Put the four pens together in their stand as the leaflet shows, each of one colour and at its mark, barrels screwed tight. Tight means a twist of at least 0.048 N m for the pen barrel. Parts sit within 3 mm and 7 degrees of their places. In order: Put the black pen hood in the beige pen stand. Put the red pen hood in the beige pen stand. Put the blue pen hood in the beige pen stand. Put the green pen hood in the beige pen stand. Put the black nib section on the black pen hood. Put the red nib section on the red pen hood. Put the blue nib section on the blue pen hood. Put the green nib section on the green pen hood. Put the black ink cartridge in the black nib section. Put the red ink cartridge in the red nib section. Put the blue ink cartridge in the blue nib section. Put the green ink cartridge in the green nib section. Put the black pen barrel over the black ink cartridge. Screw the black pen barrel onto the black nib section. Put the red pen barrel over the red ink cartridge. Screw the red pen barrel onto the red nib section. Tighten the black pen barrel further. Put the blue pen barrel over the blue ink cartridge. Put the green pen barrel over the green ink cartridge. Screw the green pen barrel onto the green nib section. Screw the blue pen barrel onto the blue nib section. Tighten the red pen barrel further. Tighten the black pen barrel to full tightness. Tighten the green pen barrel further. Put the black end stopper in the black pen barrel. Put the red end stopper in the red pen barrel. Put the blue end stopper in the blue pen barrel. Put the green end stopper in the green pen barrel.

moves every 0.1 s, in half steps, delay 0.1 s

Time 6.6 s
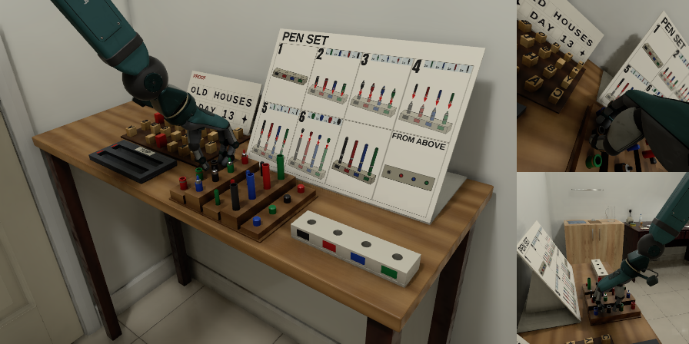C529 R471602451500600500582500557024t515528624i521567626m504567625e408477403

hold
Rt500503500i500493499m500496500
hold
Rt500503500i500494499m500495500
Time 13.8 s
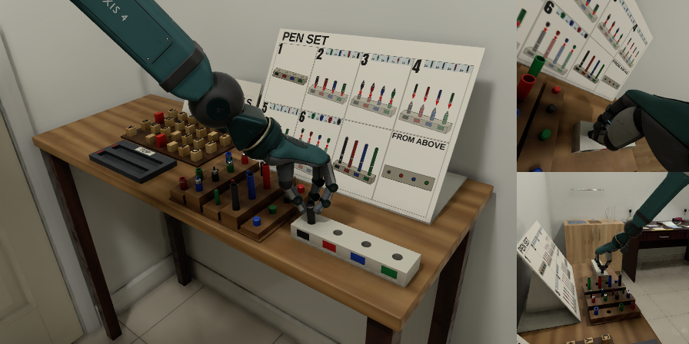C529 R516597400510599494596492527002t516537624i521551624m504557626e424483382

R500508500
R500510500
R500510500
R500510500
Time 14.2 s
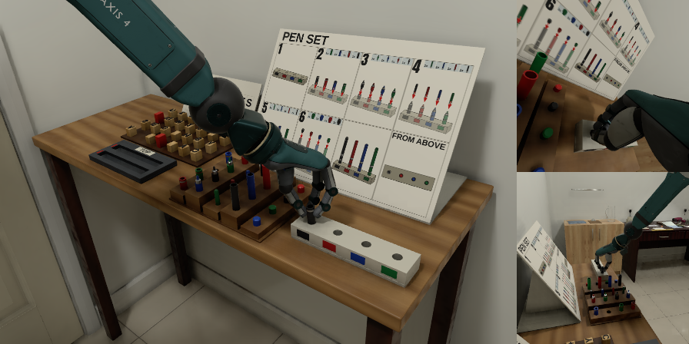C529 R516599400510599494596492527002t516537624i521551624m504557626e425484382

R500510500
R500510500
R500508500
R500508500
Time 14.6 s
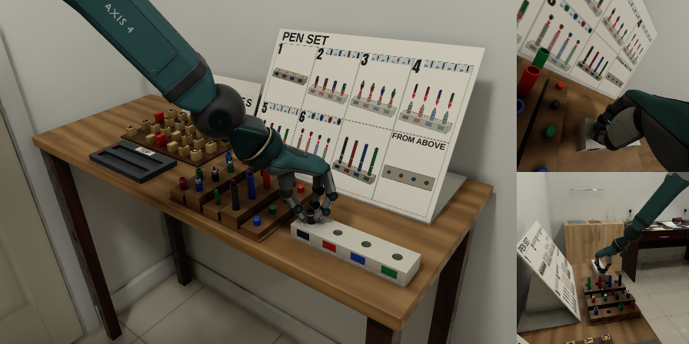C529 R516601400510599494596492527002t516537624i521551624m504557626e426485382

R500510500t500511496m501488493
R500500500t500513495i499496499m501487493
Rt501515495
Rt501514495
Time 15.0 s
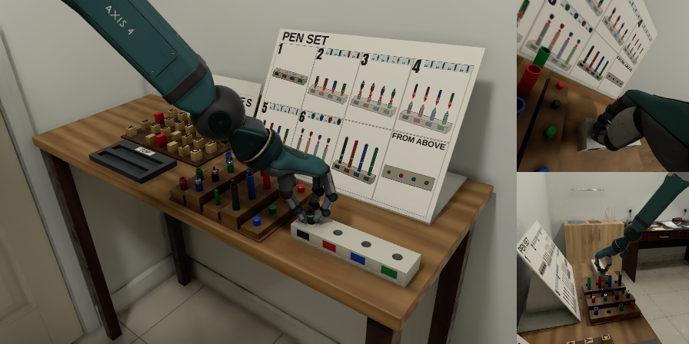C529 R516602400510599494596492527002t516537623i521551624m504557626e426485382

Rm501488494
hold
hold
Rt500513495m501487493
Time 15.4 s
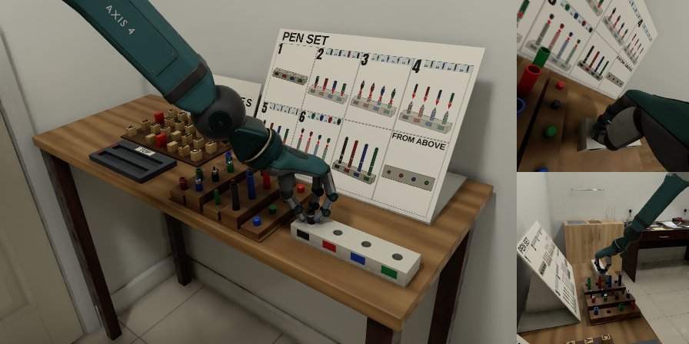C529 R516602400510599494596492527001t516537623i521550624m504557626e426485382

R499504498t500509497i500499500m501489495
R499508498
R499512498i500498499m501488494
R500514500t500511496i499496498m501487493
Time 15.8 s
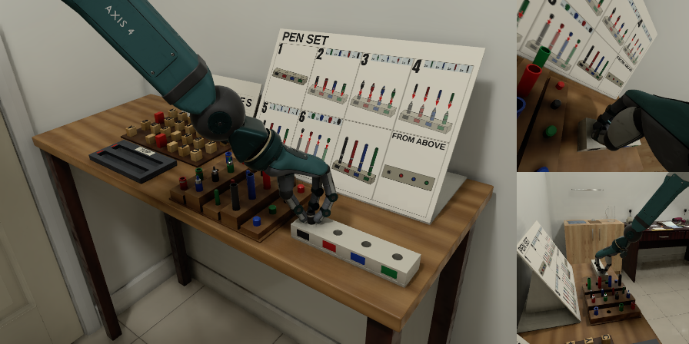C529 R516602400510599494596491527001t516538623i521551625m504557626e426486382

Rt500513495i499495497m501486492
R500512500t500514495i499494498
Ri499495498
hold
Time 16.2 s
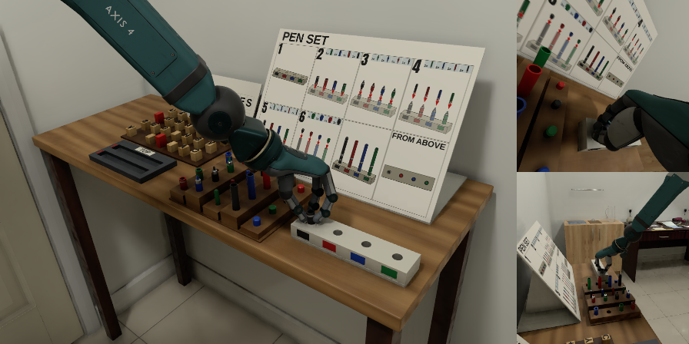C529 R516602400510599494596492527001t516538623i521551624m502556625e426486382

hold
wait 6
Rt500514495m503486492
hold
Rm502487493
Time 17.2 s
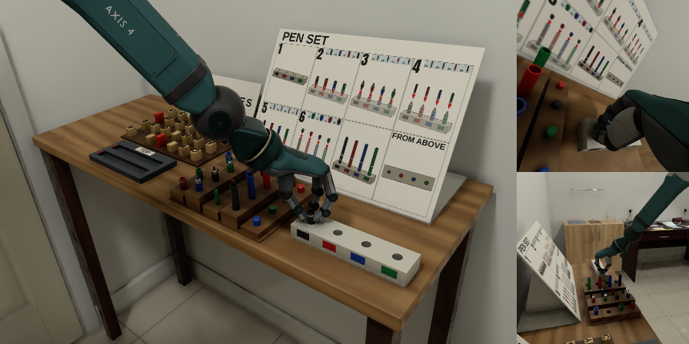C529 R516602400510599494596492527001t515538623i521550624m504557625e426486382

hold
Rt502511496i499494497m499491497
R500500500
R499502498
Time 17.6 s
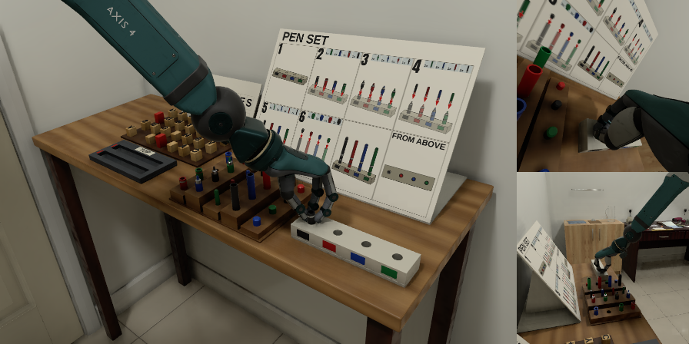C529 R516602401510599494596492527000t515542622i520547622m504558626e426486382

R500506496t502512496i500495498m501489496
Rt502512495
R498504496
R498502496t502512495i500494498m501489495
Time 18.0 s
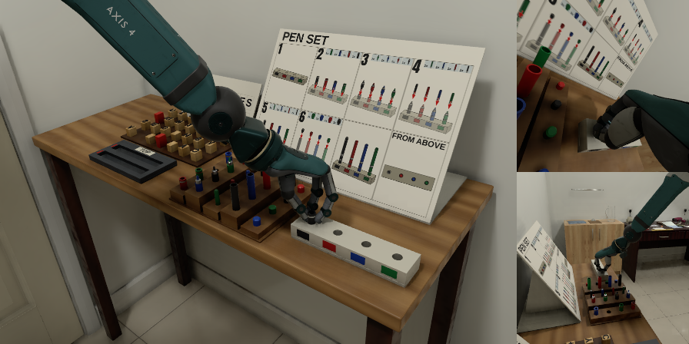C529 R516602400511599494596491527000t515542622i520546622m504558626e426486382

R498500496
R498498496
R499496498m501488495
R499496498t501512495
